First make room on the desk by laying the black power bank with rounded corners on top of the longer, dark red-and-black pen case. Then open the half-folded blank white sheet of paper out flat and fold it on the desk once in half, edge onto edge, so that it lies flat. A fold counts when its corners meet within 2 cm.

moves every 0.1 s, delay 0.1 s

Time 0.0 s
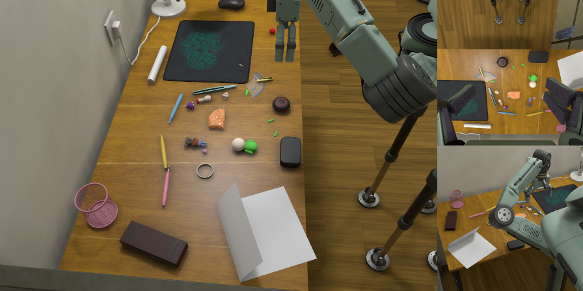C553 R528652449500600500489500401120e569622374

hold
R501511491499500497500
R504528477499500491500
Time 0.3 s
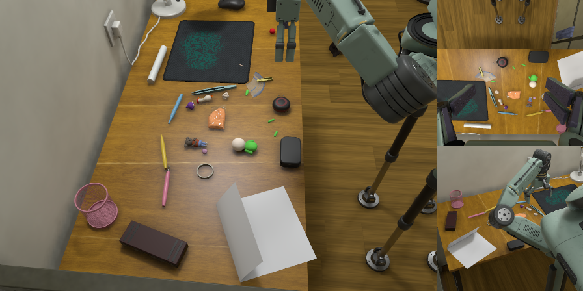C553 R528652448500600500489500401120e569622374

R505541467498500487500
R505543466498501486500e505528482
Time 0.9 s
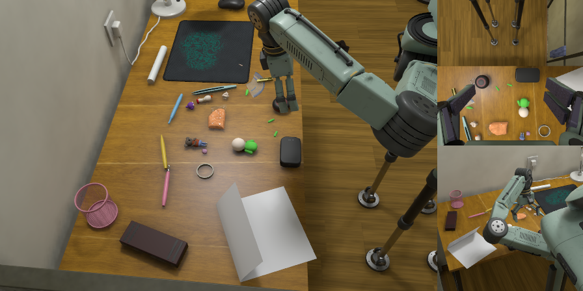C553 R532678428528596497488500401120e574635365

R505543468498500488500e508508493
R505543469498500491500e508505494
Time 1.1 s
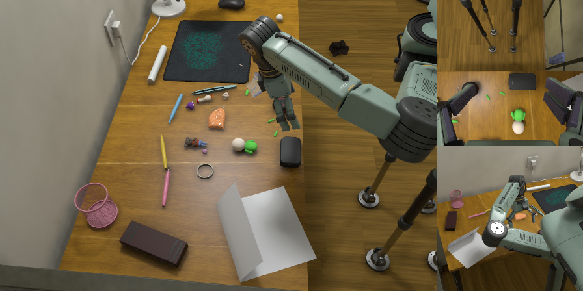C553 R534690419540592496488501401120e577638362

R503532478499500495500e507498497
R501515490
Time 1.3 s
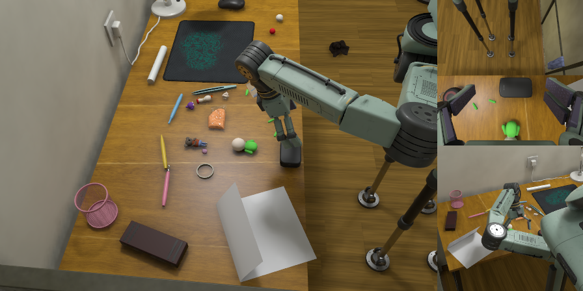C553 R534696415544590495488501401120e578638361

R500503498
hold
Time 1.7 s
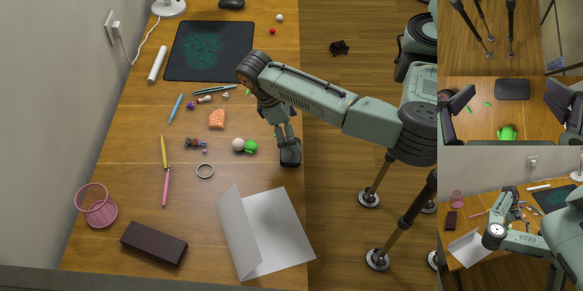C553 R534698413544590495488500401120e579637361

R497514498
R495528496499500500495
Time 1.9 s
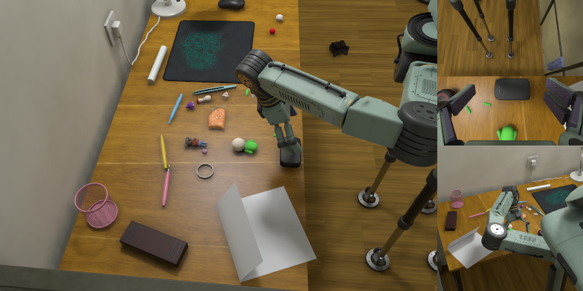C553 R534700413544590495488500401120e578639361

R496532496
R497528498500500500493e496513498
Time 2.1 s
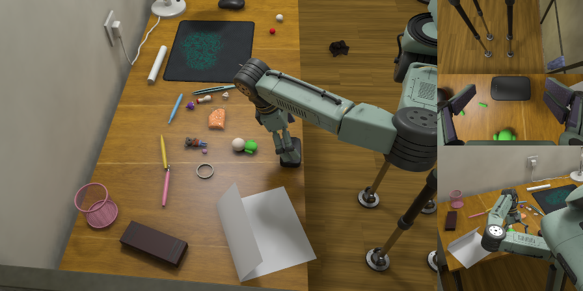C553 R533708412544590495488500401115e577643360

R499523499e497509499
R500521500500500501500
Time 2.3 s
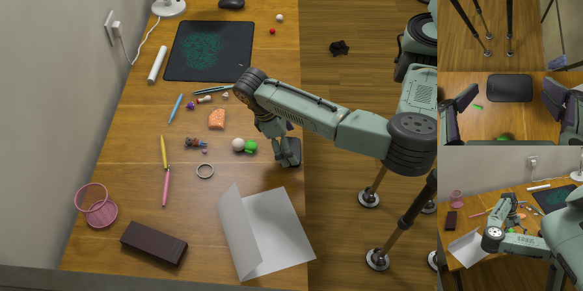C553 R533713412544590495488500401112e576645360

R500513500
hold
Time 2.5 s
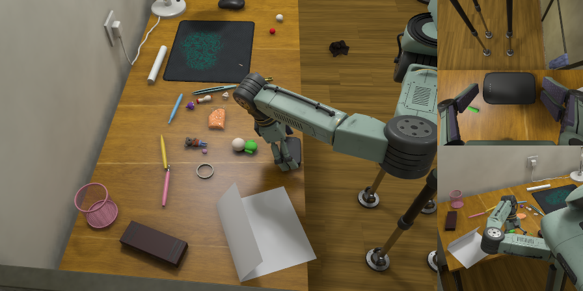C553 R533716412544590495488500401112e576646360

hold
R500499500500500500475
hold
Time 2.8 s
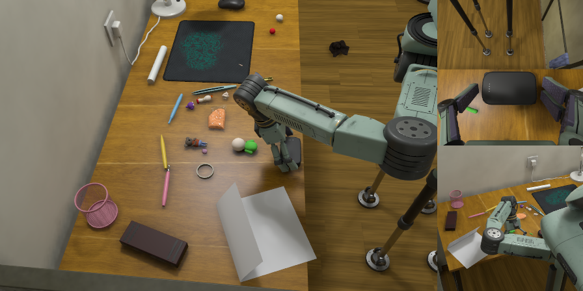C553 R533716412544590495488500401112e576646360

hold
hold
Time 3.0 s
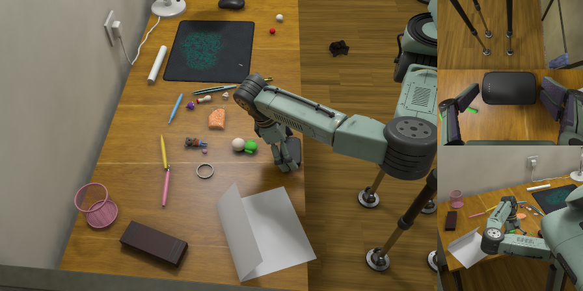C553 R533716412544590495488500401104e576646360

hold
hold
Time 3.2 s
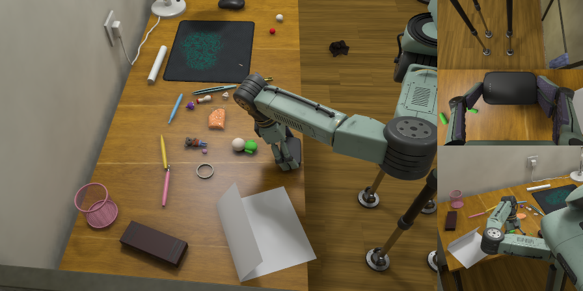C553 R533716412544590495488500401096e576646360

hold
hold
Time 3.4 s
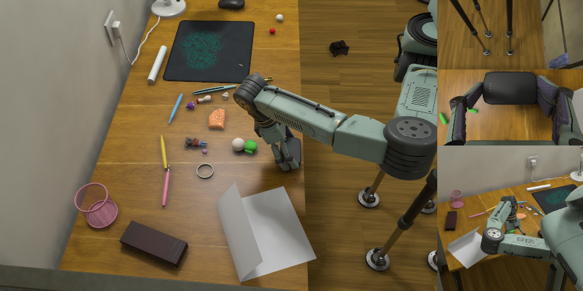C553 R533716412544590495488500401096e576646360

hold
hold
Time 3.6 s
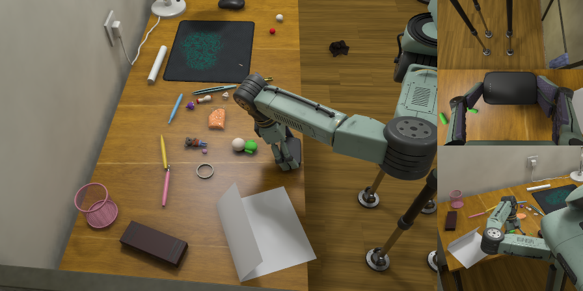C553 R533716412544590495488500401095e576646360

R500475500
R499449500500501501500e508474504
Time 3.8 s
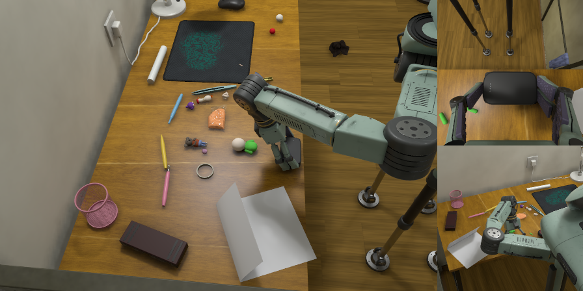C553 R533716412544590495488500401095e576646360

R496436497502508503500e510470505
R491441493504517504500e507477505
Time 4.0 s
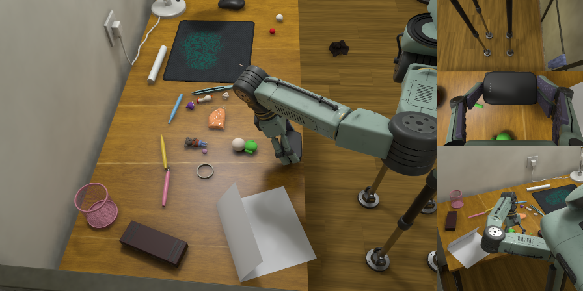C553 R532705412543590495488500401095e578641360

R478451484505525505500e501486505
R465464474505529506500e497484508
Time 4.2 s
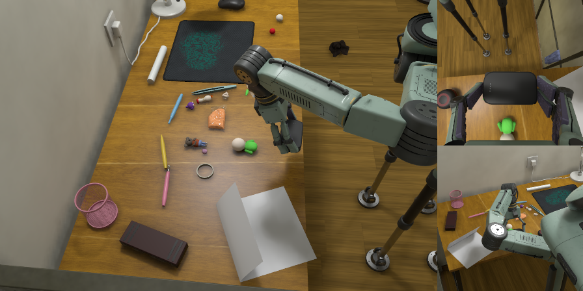C553 R530690410537592491471503404095e580635362

R456480468504531505500e493490508
R451491464502531506500e488501506
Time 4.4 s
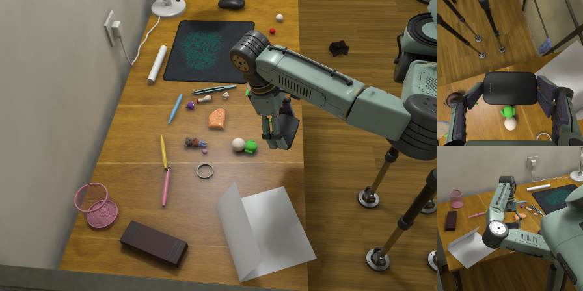C553 R524684405533594489456504410095e579633363

R448498462501532506500e485509504
R447500461500533505500e485510504
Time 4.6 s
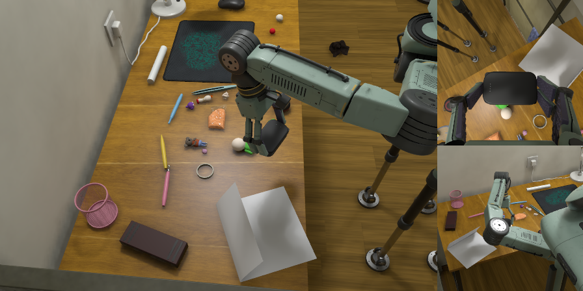C553 R514682398526595484437504422095e577633364

R447500461499533505500e485508505
R448501462497532505500e485507506
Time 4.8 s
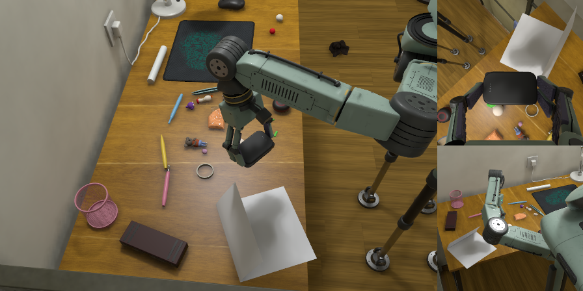C553 R503682390519596480421503439095e573635365

R448500462496533504500e485505508
R449500463495532503500e484505509
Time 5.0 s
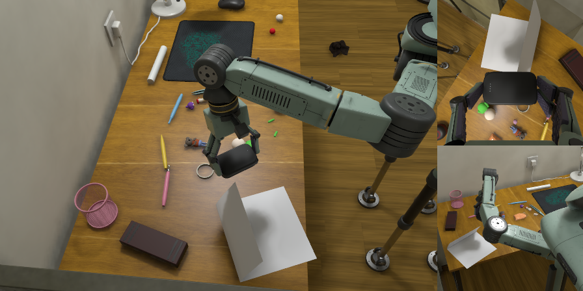C553 R490682379509596475407499464095e568637367

R447500461493533502500e482505511
R447501461492532502500e482505512
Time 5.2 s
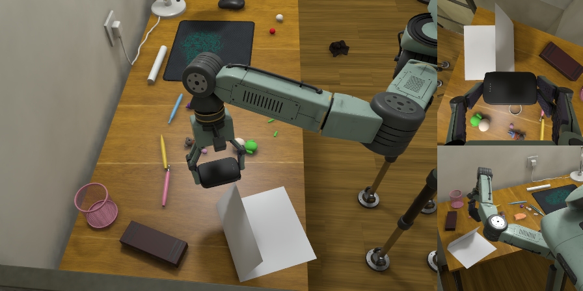C553 R479682371501596471401498487095e564638369

R447500461491532501500e479510514
R447501461490531501500
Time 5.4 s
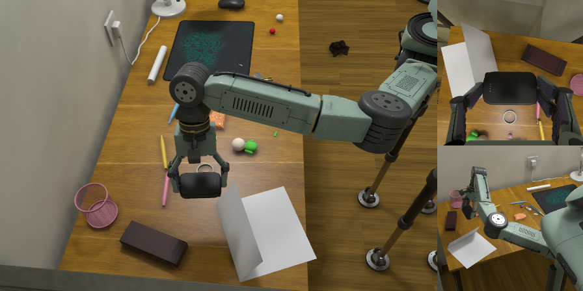C553 R468682363494594466401497510095e559640373

R450506464491523501500
R454511467493515501500
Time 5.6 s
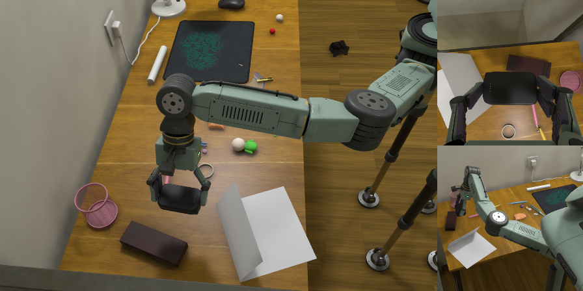C553 R457683355487592463405499531095e553643377

R466527476496508501500
R480544486497503501500
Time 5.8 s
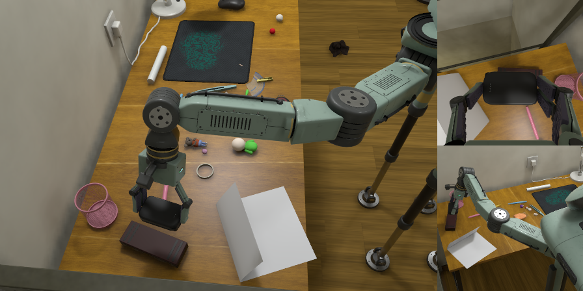C553 R450684350484591462407500538095e549645381

R491538492
R497517497
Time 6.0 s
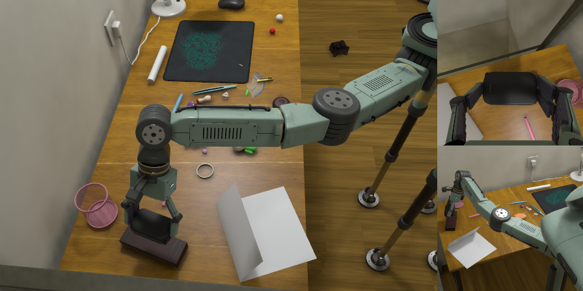C553 R446696346483590460408500540095e545652383

R500501499
hold
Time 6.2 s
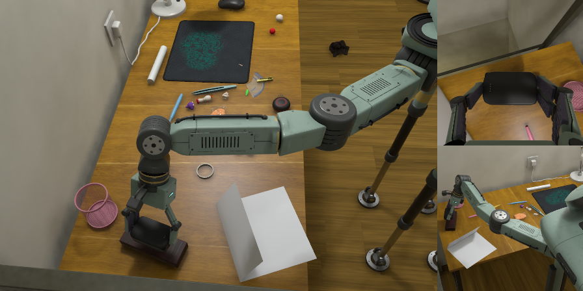C553 R445697346483590460408500540095e545653383

hold
hold
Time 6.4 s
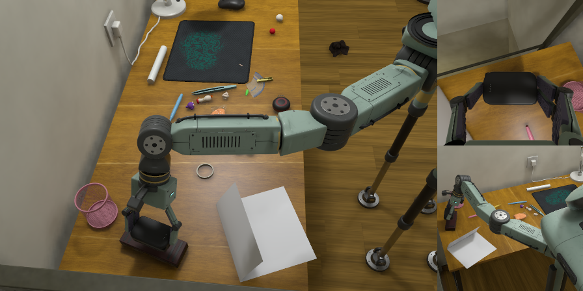C553 R445697345482590460408500540095e545653383

R500512501
R500523501e501508496
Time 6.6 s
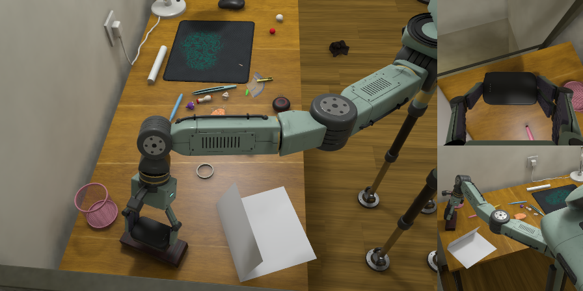C553 R445697345483590460408500540095e545653383

R500525500
R500517500
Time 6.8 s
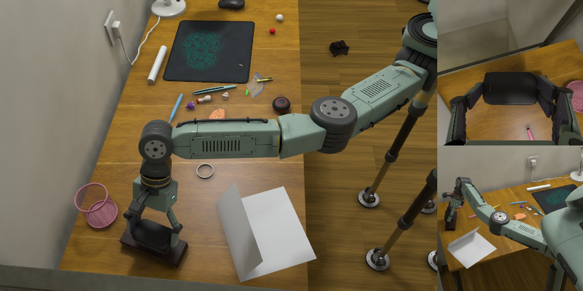C553 R445704346483590460408500540095e545656382

R500512500
R500510500
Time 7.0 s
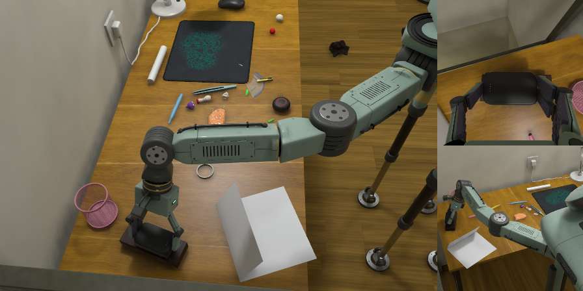C553 R445707346483590460408500540095e546657381

R500506500
R500502500500500500520
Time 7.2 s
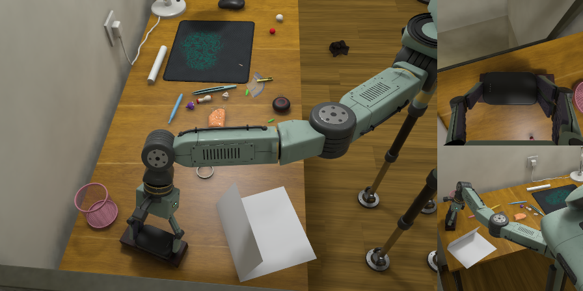C553 R445709346482590460408500540095e546658381

hold
hold
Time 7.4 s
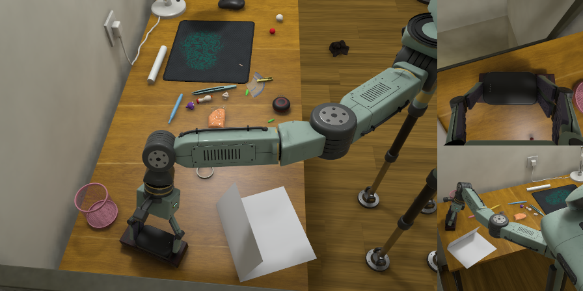C553 R445709346482590460408500540096e546658381

hold
hold
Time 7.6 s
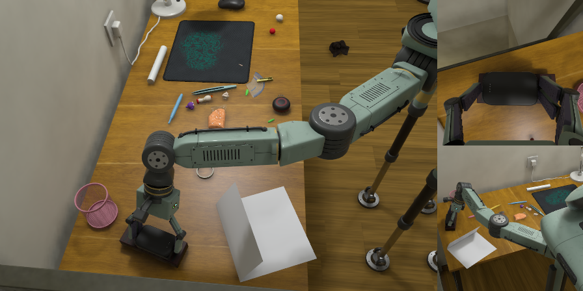C553 R445710346483590460408500540107e546658381

hold
hold
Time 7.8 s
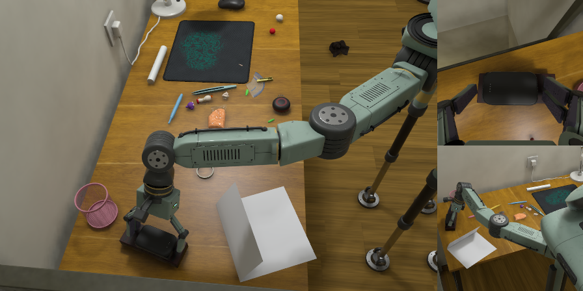C553 R445710346483590460408500540116e545658381

hold
R501472500
R502446500500500500491
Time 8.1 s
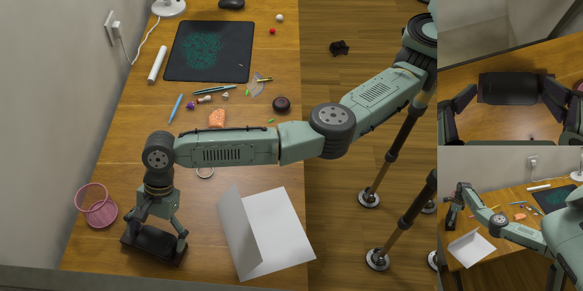C553 R445709346483590460408501540115e545658381

R510441502501499501500e508469498
R519457502503497502479
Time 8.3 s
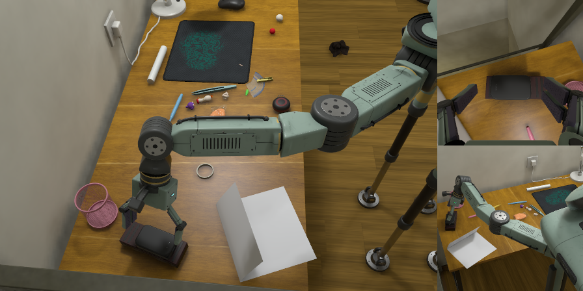C553 R447692346482590460408499540110e547650382

R530473502506493503500
R537484504508490505479
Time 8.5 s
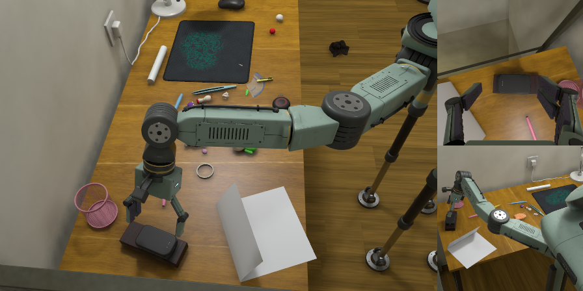C553 R452686347481591462407496536094e553646376

R542493504509489505500e543494464
R543499504510489505481e543498467
